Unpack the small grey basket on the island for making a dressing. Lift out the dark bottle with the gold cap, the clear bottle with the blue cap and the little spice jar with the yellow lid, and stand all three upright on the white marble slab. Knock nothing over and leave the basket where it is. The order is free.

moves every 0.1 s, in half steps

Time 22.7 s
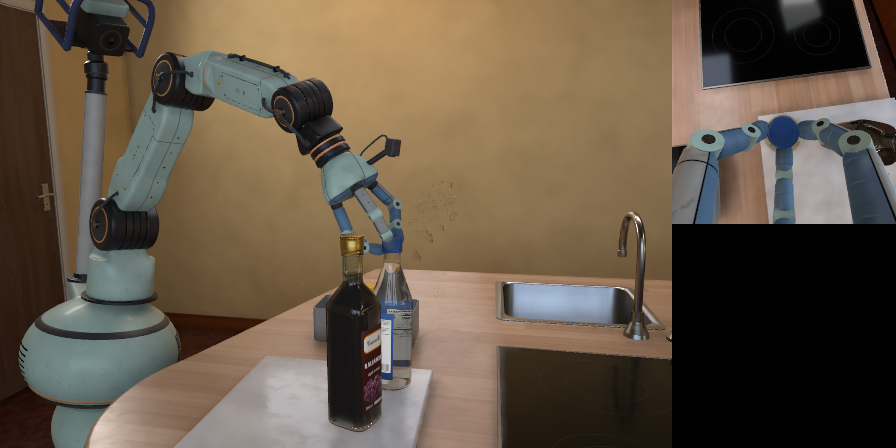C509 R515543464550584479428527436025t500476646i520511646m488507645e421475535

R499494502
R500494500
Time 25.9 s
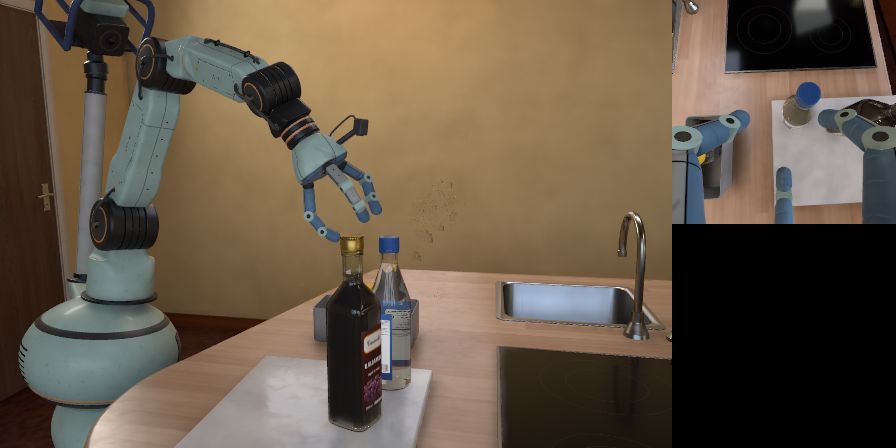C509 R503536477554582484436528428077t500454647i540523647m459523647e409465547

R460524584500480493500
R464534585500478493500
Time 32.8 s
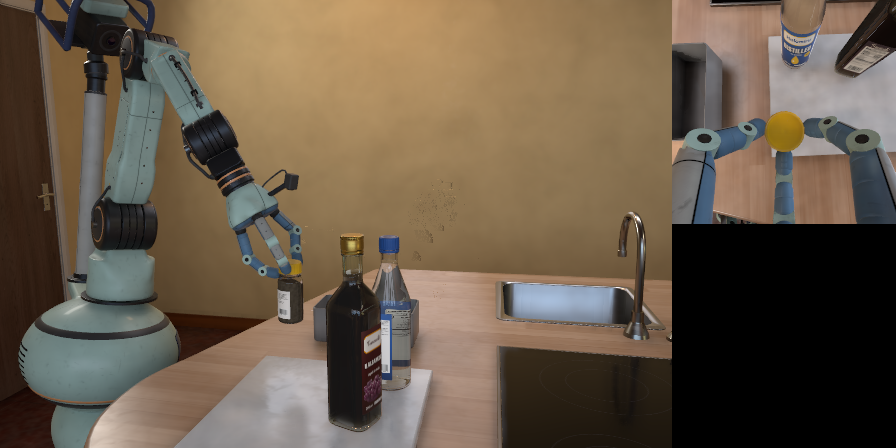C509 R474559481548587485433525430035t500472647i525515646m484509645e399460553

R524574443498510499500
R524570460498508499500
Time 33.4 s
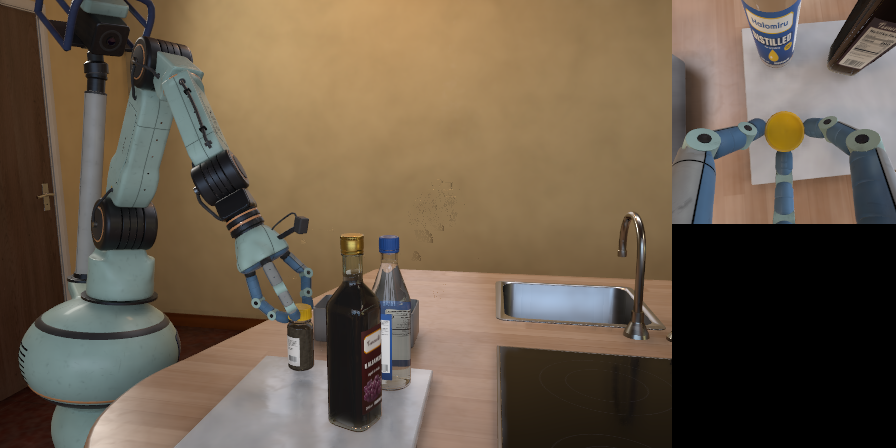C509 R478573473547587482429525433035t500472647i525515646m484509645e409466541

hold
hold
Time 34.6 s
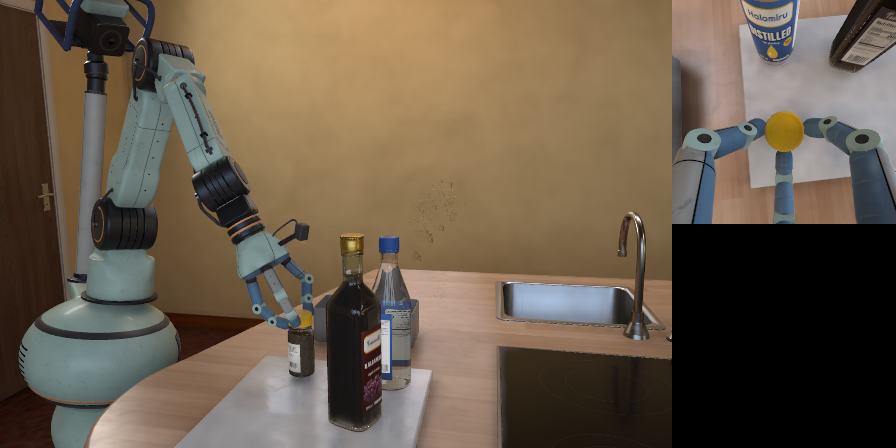C509 R478576473547587482429525434035t500472647i525515646m484509645e410467539

R500508500
R500500500
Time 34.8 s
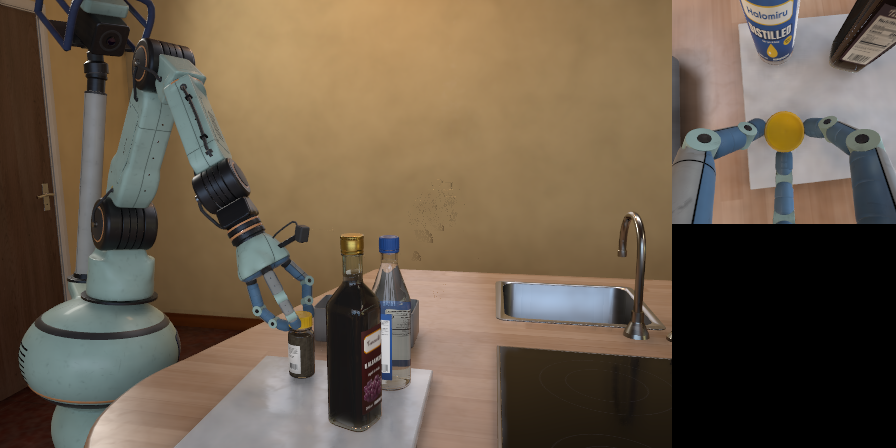C509 R478577473547587482429525434035t500472647i525515646m484509645e410467539

R500498500
hold
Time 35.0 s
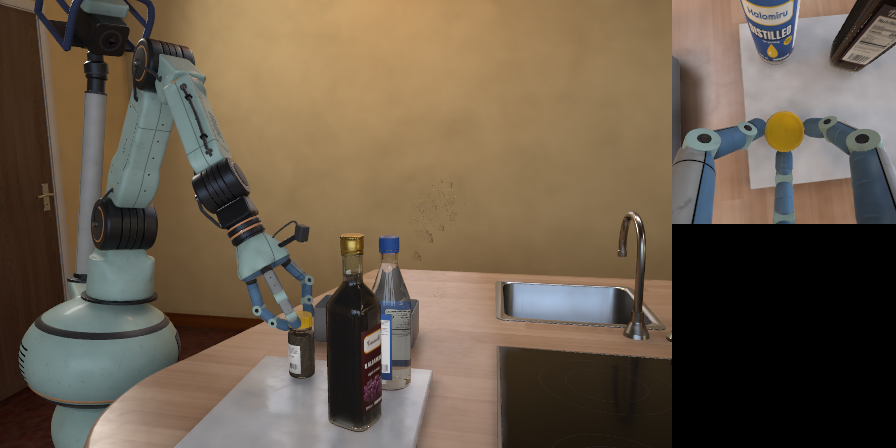C509 R478577473547587482429525434035t500472647i525515646m484509645e410467539

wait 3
Rt500504499i496494498
Rt500502499i498497499
Rt500499500i501500500
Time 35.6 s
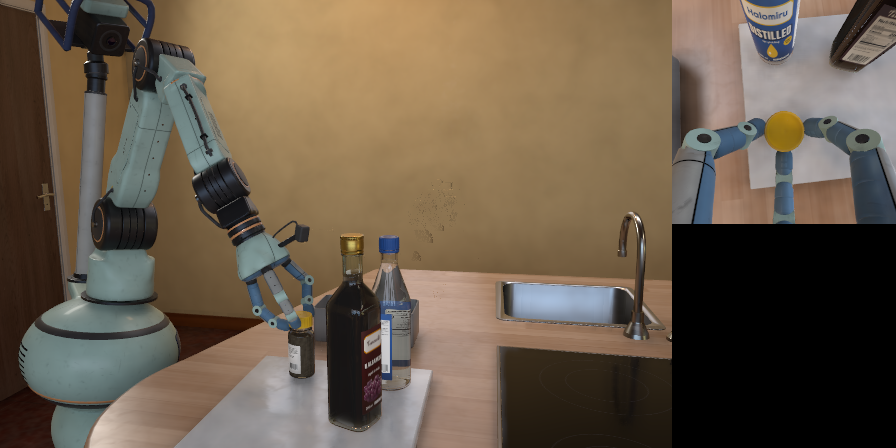C509 R478577473547587482429525434035t500471647i526515646m484509645e410467539

Rt500497500i502501500m498501500
Rt500496500i504502500m495503500
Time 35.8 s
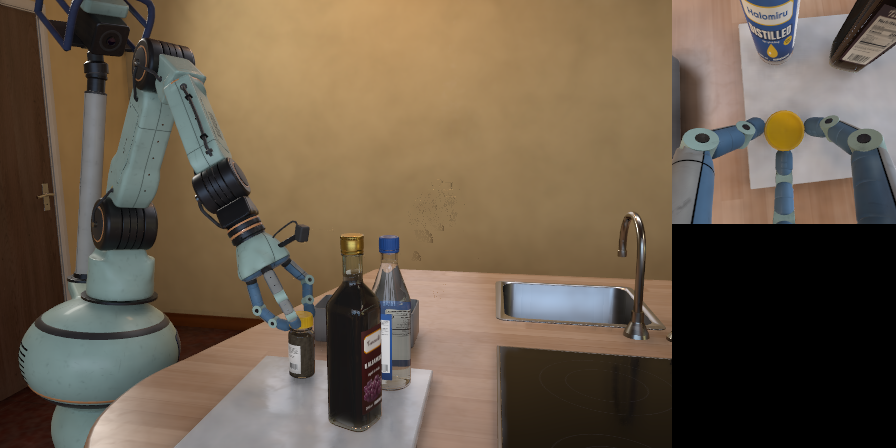C509 R478577473547587482429525434038t500469647i527516646m483510645e410467539

Rt500487500i511506500m483510501
Rt500484500i514508500m479512502
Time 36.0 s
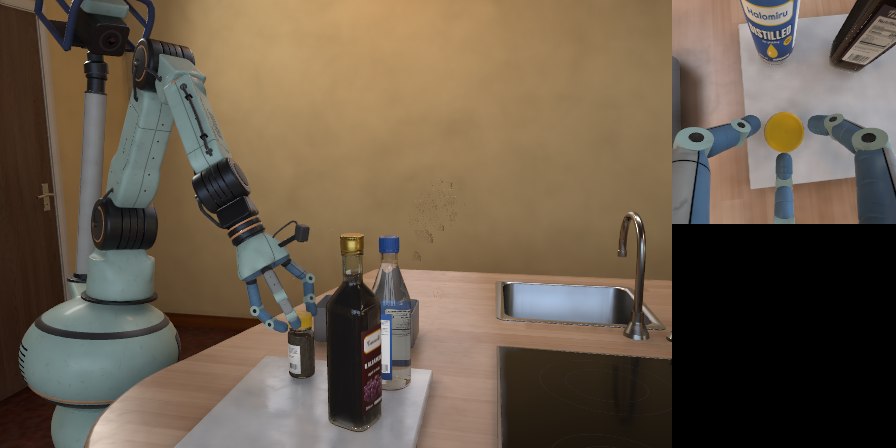C509 R478576473547587482429525434055t500462647i533519647m474515645e410467539

Rt500488500i510505500m482510502
Rt500495500
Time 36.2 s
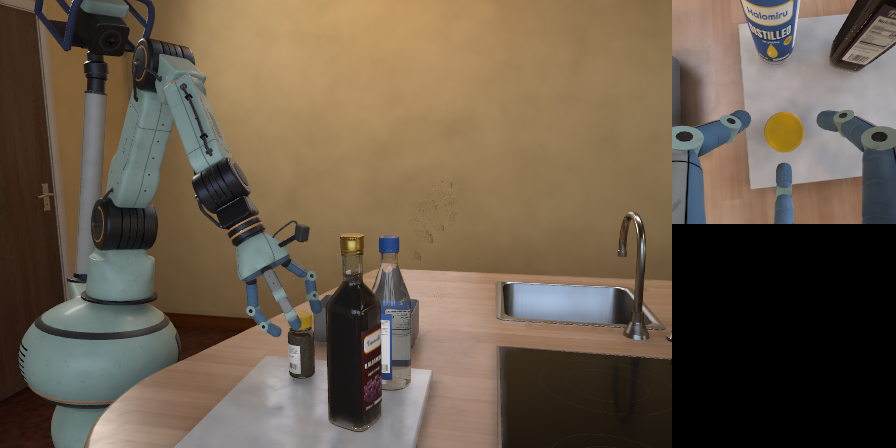C509 R478576473547587482429525434073t500454647i539523647m463521647e410467539

Rm495503500
hold
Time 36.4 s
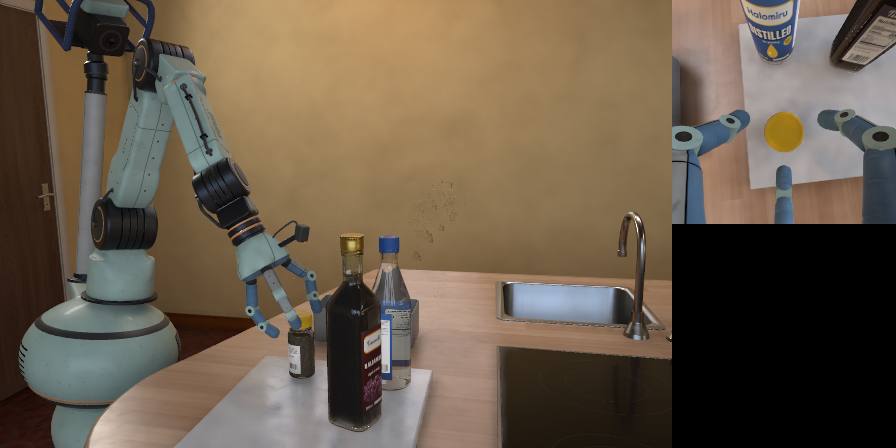C509 R478576473547587482429525434076t500454647i540523647m461523647e410467539

hold
R493488503500498497500
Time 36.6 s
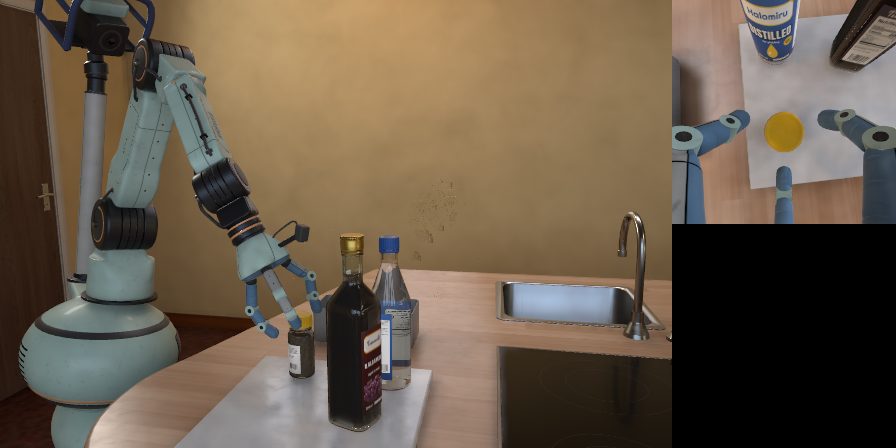C509 R478576473547587482429525434076t500454647i540523647m460523647e410467539

R484472506499498494500
R470446511497500490500
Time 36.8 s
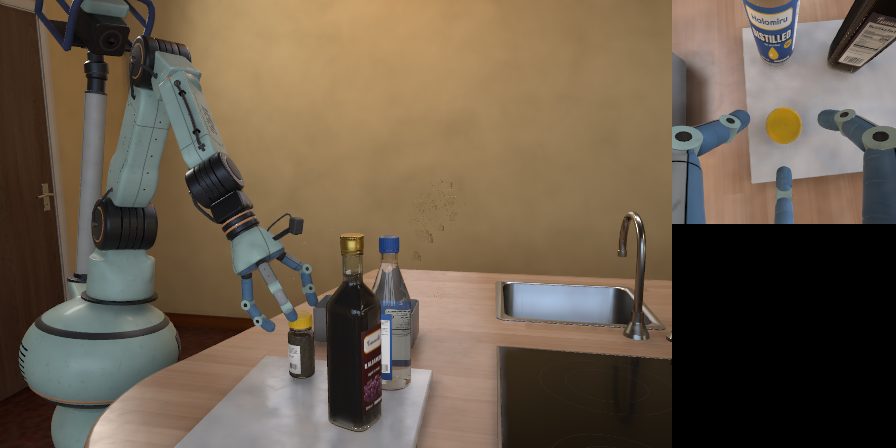C509 R475572474549585482430526433076t500454647i540523647m460523647e408466541

R461424516494500484500
R456408517492500477500
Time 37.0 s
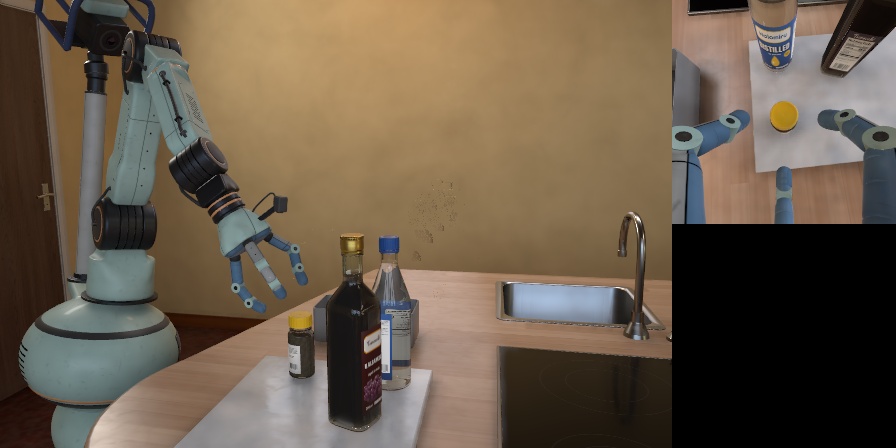C509 R471563476555581480432529433076t500454647i540523647m460523647e402462547

R456406517492498477500
R457406516493498483500
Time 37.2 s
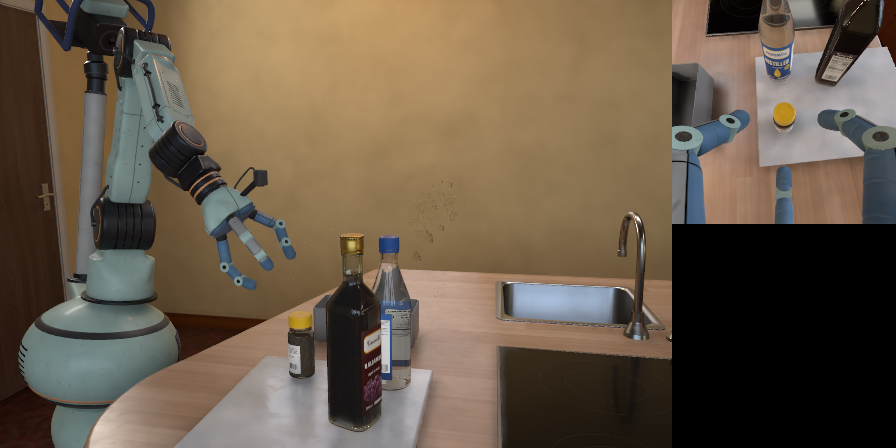C509 R466552478562575477435533431077t500454647i540523647m460523647e395459554

R462416515495500487500
R473440510
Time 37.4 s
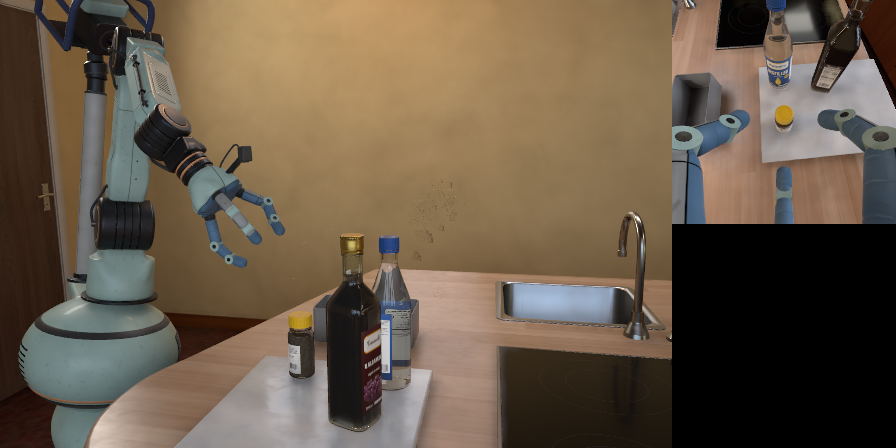C509 R463544479565572476436535431077t500454647i540523647m460523647e390457562

R484462506
R494482501500500500500
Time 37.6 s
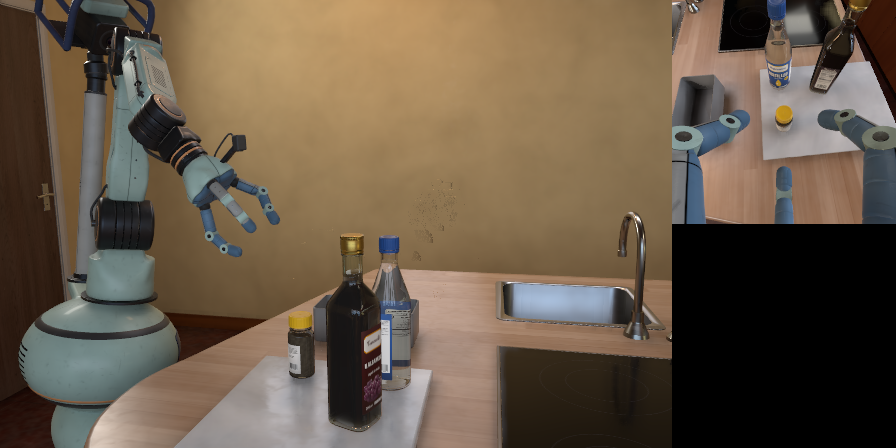C509 R461540480565572476437535431077t500454647i540523647m460523647e388457565

hold
R500500500
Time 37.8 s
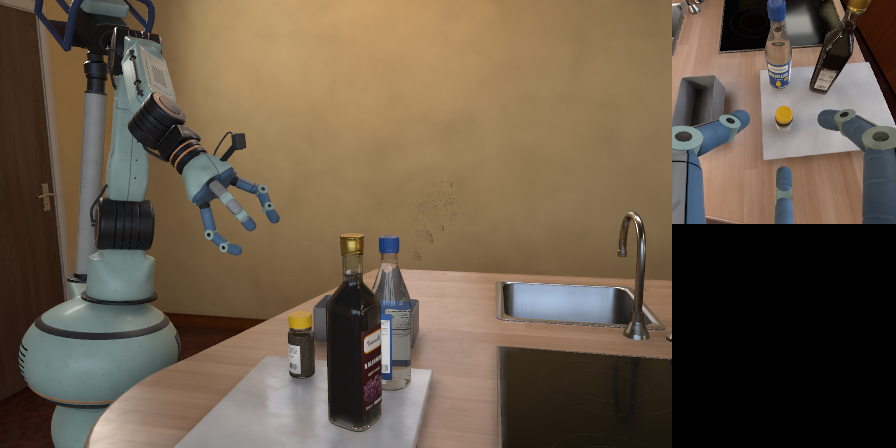C509 R461540480565572476437535431077t500454647i540523647m460523647e387457565

hold
hold
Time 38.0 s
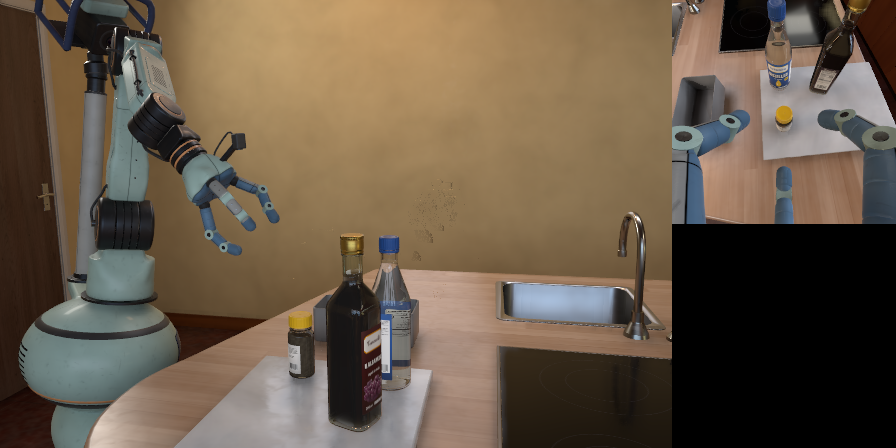C509 R461540480565572476437535431077t500454647i540523647m460523647e387457565

hold
hold
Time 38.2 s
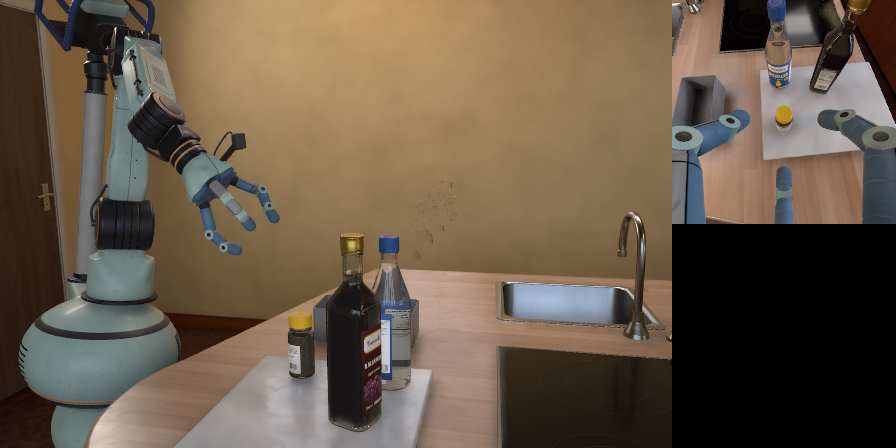C509 R461540480565572476437535431077t500454647i540523647m460523647e387457565

hold
hold
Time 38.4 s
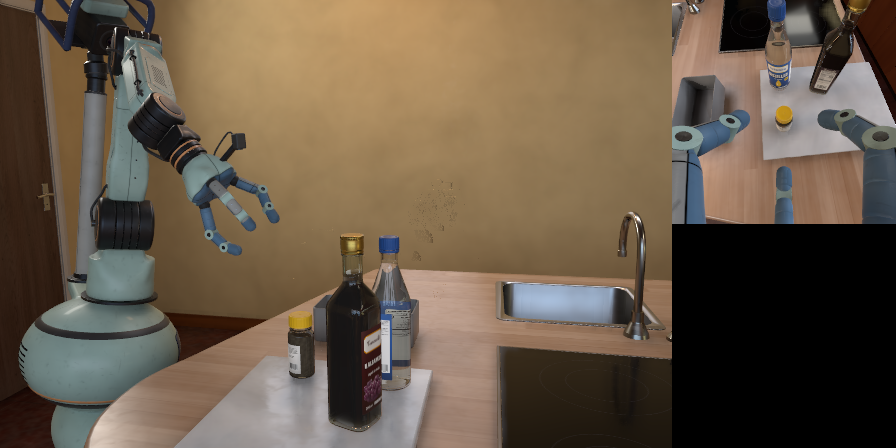C509 R461540480565572476437535431077t500454647i540523647m460523647e387457565

done
